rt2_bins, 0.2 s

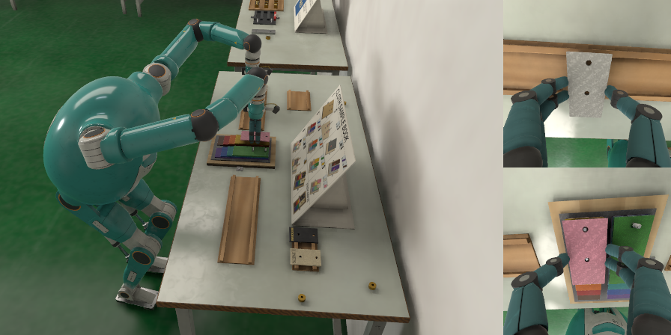R 512 117 909, -1 0 -100, 12 -99 0, 51, tips 0 -34 145, 12 34 146, -12 34 146. L 443 409 899, 0 0 -100, 13 -99 0, 51, tips 0 34 145, 12 -34 147, -12 -34 147. Base. Camera 733 -1143 1813, -14 76 -64, 98 19 1

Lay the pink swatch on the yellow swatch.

0 128 129 124 128 128 128 181 128 128 128 128 128 128 128 128 128 128 128 128 128 128 128 182 128 128 128 128 128 128 128 128 128 128 128 128
